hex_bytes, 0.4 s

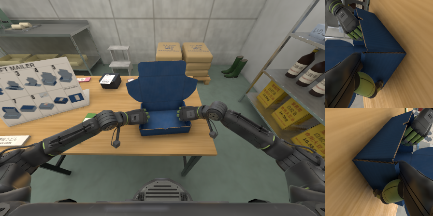R 132 517 387, 5 79 62, -99 11 -6, 6, tips 13 37 124, 21 58 124, 4 59 124, -13 59 121, -28 58 109. L -118 509 361, -5 78 62, -100 1 -9, 5, tips 12 -40 121, 20 -59 124, 4 -60 123, -12 -60 121, -28 -62 109. Base. Head 0 49. Camera 537, 0 75 66, 100 0 0

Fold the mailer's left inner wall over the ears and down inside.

800800800800800800FFE800800800800800800800800800800800800800800800800800800800800800FFF81A7C67D97FE8187F680080080080880E7F9800800800800800800800800
